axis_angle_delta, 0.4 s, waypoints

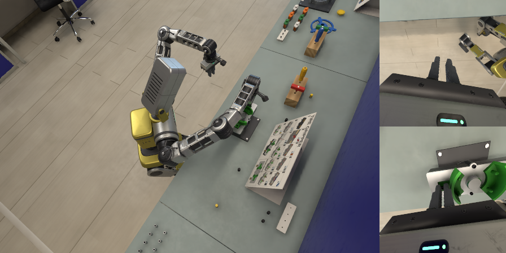R 538 10 129, 0 0 -100, -64 -77 0, 7. L 375 241 197, -1 0 -100, -86 -51 0, 16. Base. Camera 210 -689 1316, -2 48 -88, 97 -19 -13

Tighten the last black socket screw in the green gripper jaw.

right position: 0.0 0.0 -0.1; rotation: 0.00 0.00 -1.00 52.4; gripper: 0.0
left position: 0.0 0.0 0.0
base: 0.0 0.0 0.0
